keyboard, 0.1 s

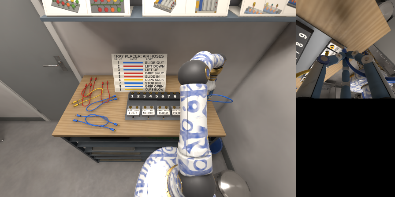R 334 585 485, -8 97 -21, 19 -19 -96, 4, tips 0 -9 146, 10 5 147, -8 5 147. Base. Head 0 50. Camera 733, 0 77 64, 100 0 0

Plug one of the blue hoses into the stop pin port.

> a14 f4 w3 x4
